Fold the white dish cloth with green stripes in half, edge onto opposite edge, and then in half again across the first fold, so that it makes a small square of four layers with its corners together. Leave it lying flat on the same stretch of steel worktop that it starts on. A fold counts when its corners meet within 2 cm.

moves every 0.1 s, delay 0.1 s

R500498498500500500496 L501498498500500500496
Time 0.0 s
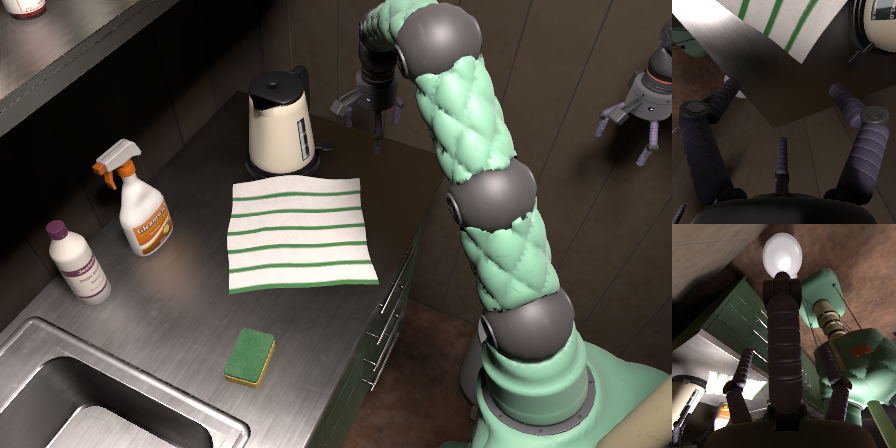C550 R650686461500600500590500457102e665601377 L524693475500600500410500543102e535592397

R493500499501500501500 L500499495499498499500
R482503500502499504489 L499500489498495498489
R465507501503499507500 L496502480496490497500
R449510503504498511482 L495504472495485495490
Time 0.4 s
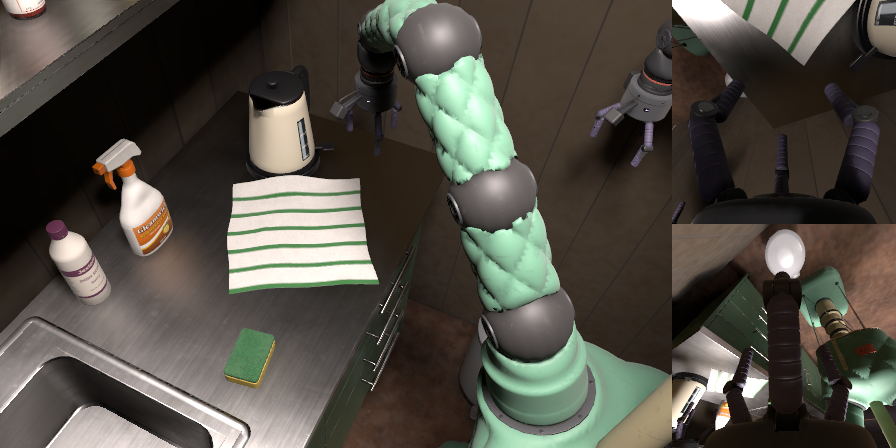C550 R645688461496600501591504458094e664601378 L523694472502600498407503538091e534592396

R438512504505498513500 L493506467493482494500
R433513504506498514493 L493506465493481494492
R432513504506498515500 L493506464492480494500
R432513504506498515492 L494505465492480494492
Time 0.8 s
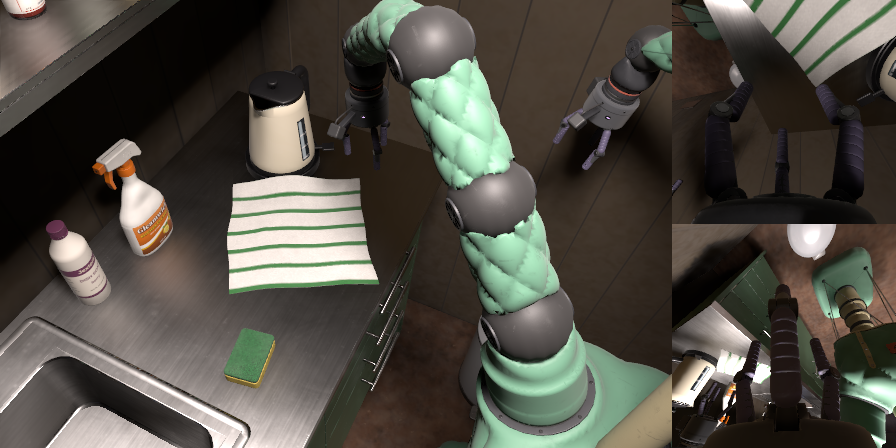C550 R622693463481598507590521461077e657602379 L521697460511599491402512515078e532590392

R433512505506498515500 L494506464492480494500
R433513505506498515492 L494506465492481494491
R432513505506498515500 L494506465492481493500
R432513504506498515492 L494506465492481493492
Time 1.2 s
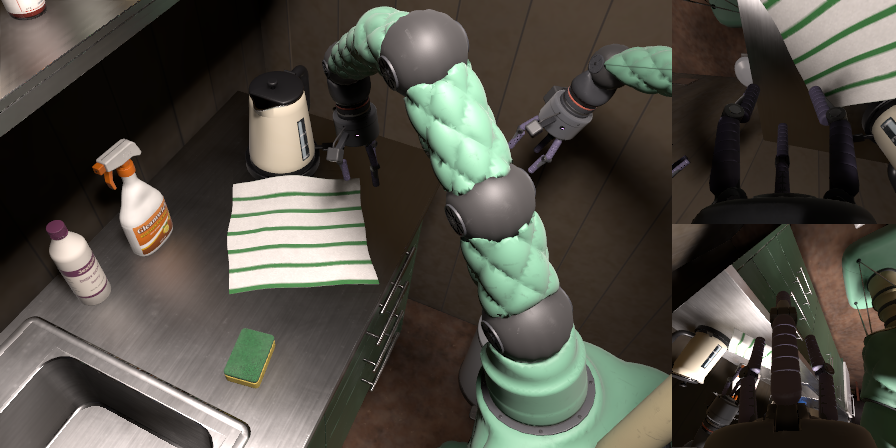C550 R598698465464592512586538465063e649606382 L519699448521597485403520490063e529590389

R432513504507498515500 L494506464492480493500
R433512505507498515492 L493506465492480494492
R433512505507498515500 L494506465492481494500
R433512505506498515492 L494506465492481494492
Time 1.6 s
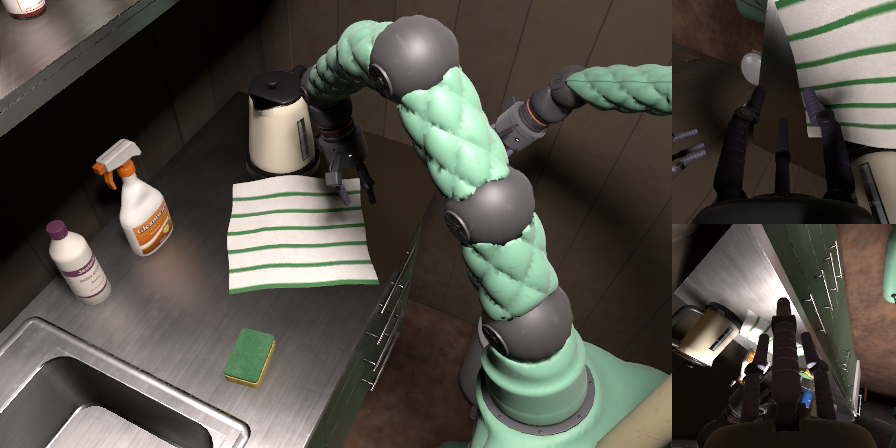C550 R577702467450585517579553470049e642610385 L516702438532593483409525468049e527590386

R433512505506498515500 L494506465493481494500
R433512505506498515492 L493506465493480494492
R433512504507498515500 L493505465492480494500
R432512504507498515495 L494506466492481493495
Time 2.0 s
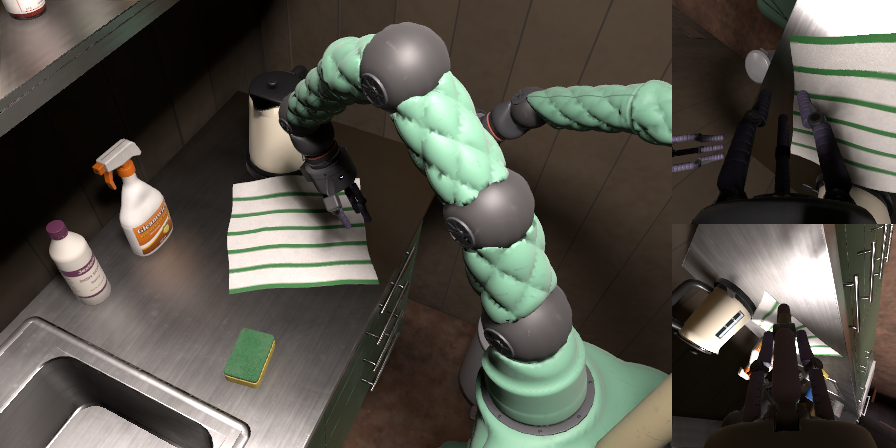C550 R550708469434573521569569476035e629622389 L514705424544588484423528442034e523590382

R438516504506498514500 L496511469493483494500
R446521504505498512500 L499519474494486495500
R461524504504499508500 L502524481496491497500
R476524503 L504525489498495499500
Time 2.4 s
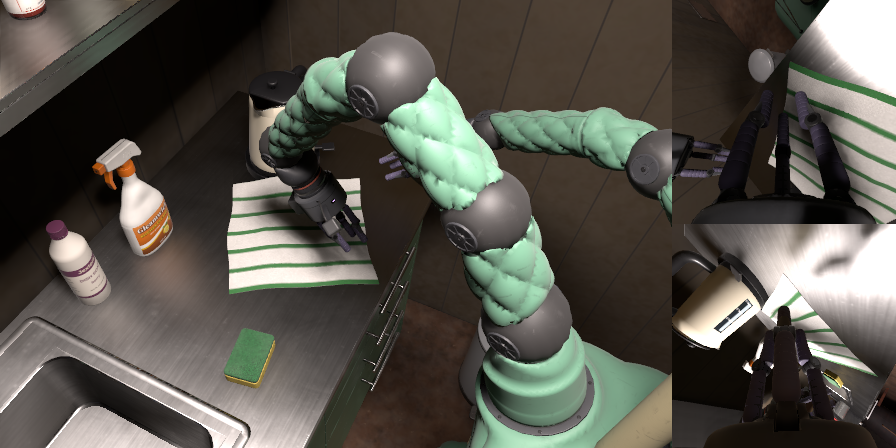C550 R531716470425562523559578482030e618637391 L513711415553584487437528427030e519593381

R488518502 L504519494
L504510497
hold
R501499498500500501500 L501499499
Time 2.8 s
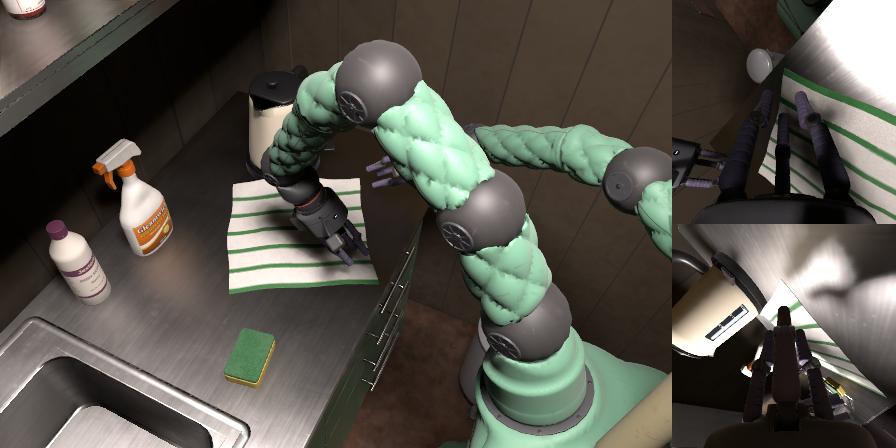C550 R527721471424561523558580482030e616643391 L514717414553584487439527426030e518595382

hold
hold
R501498499
hold
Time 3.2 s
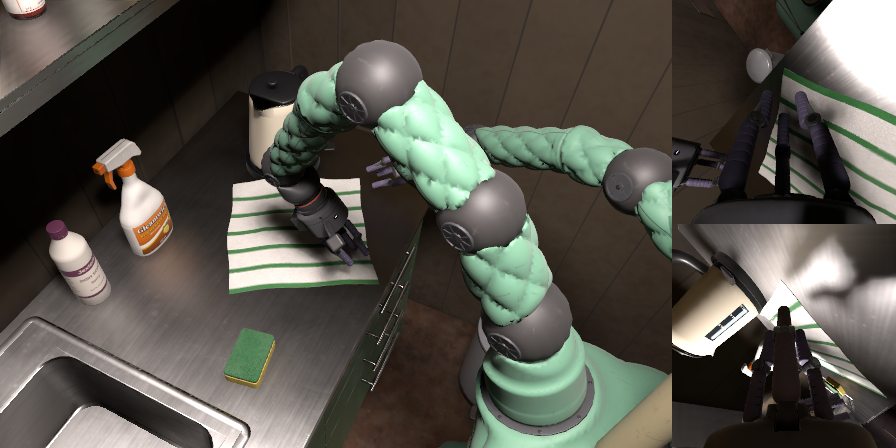C550 R527721471424560523557580482030e616643391 L514717414553584487438527426030e518595382

hold
L501497498
hold
hold
